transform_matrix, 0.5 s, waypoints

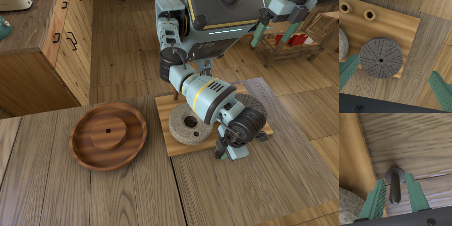R 677 -211 62, 0 0 -100, 100 -1 0, 32. L 433 -5 327, 0 0 -100, 0 100 0, 110. Base. Camera 818 -470 634, -52 17 -84, 26 96 3
right matrix: 0.006 1.000 -0.002 0.677 1.000 -0.006 -0.002 -0.211 -0.002 -0.002 -1.000 0.062; gripper: 0.032
left matrix: -1.000 -0.002 0.001 0.433 -0.002 1.000 -0.001 -0.005 -0.001 -0.001 -1.000 0.327; gripper: 0.110
base: 0.000 0.000 0.000

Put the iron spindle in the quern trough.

right matrix: 0.006 1.000 -0.002 0.677 1.000 -0.006 -0.002 -0.211 -0.002 -0.002 -1.000 0.060; gripper: 0.000
